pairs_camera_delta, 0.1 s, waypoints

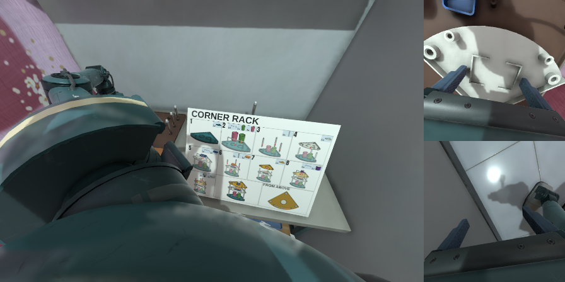R 236 922 413, 3 71 71, -94 -22 26, 110. L -465 -127 732, 0 69 72, -99 -11 11, 110. Base. Head 52 46. Camera 1307, 0 -70 -72

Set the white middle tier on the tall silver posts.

R: position x=+0 y=+0 z=+0 rotation rx=-0.1 ry=-0.2 rz=-0.4 | L: position x=+0 y=+2 z=+2 rotation rx=-0.4 ry=+0.2 rz=+0.3 | base forward=-1 left=+0 turn_left=+0.0 | head pan=-0.4 tilt=+0.0
